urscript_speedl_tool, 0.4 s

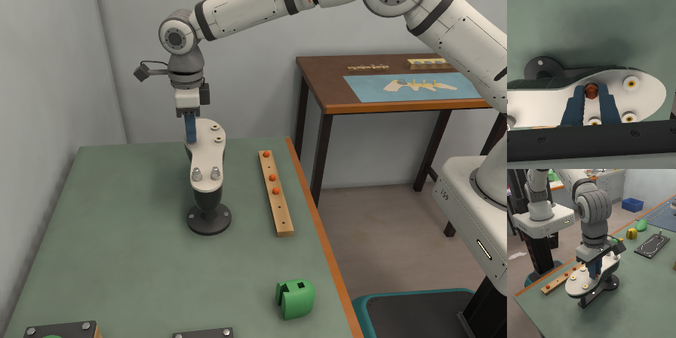R -127 466 727, 1 100 0, -13 0 99, 17. Camera 1404, 1 61 79, 100 -2 0

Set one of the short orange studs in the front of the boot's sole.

speedl(in_tool([0.000, 0.001, 0.001, 0.00, 0.00, 0.01]), a=5)
rq_move(180)
